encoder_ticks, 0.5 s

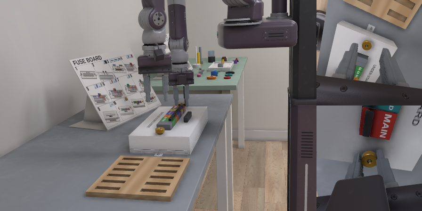R joints -43 55 22 103 136 1 156, 299 37 78, 0 1 -100, 93 36 0, 27. L joints 43 53 -13 135 2 5 -123, 292 407 181, 0 0 -100, 98 21 0, 40. Torso joints 855. Base. Camera -21 1541 427, 26 -94 -22, -97 -25 -6
1558,2670,2300,3224,3598,2056,3821,27,2540,2655,1896,3582,2069,2104,651,40,855,0,0,2048

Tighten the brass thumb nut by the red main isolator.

1557,2673,2297,3226,3685,2056,3907,21,2540,2655,1896,3581,2069,2104,651,40,855,0,0,2048
